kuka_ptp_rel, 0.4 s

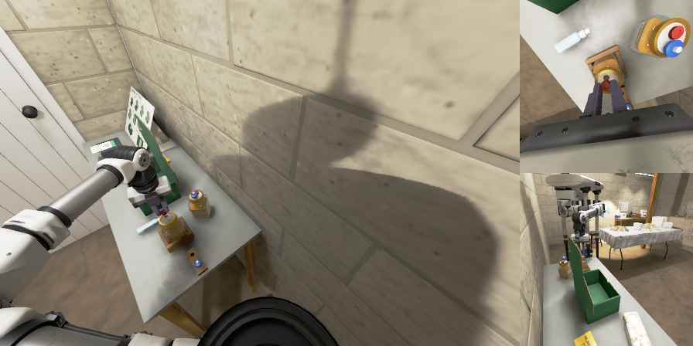R joints -94 98 96 98 83 83 141, 608 374 163, 0 0 -100, 58 -81 0, 16. Torso joints 682. Base. Camera 253 8 699, 73 7 -68, 9 -100 0

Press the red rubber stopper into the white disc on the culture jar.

PTP_REL {A1 0.15, A2 -0.99, A3 1.16, A4 -0.03, A5 1.15, A6 -1.01, A7 -0.13}
GRIP(9.6)
